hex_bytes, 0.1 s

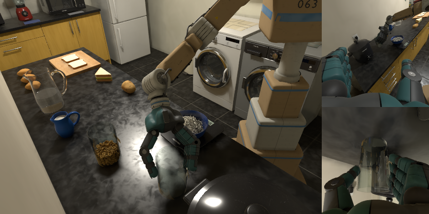R -4 529 428, 14 67 -73, 98 1 20, 84, tips 0 -60 180, 43 50 184, 14 50 184, -14 50 184, -43 50 184. L 578 323 416, -95 30 -4, 5 30 95, 156, tips 0 97 180, 43 -93 183, 14 -93 183, -14 -93 183, -43 -93 183. Camera 1538, -4 59 81, 100 7 0

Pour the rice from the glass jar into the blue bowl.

8008008008008008008EF800800800800800800800800800800800800800800800800800800800800800000800800800800800800800800800800800800800800800
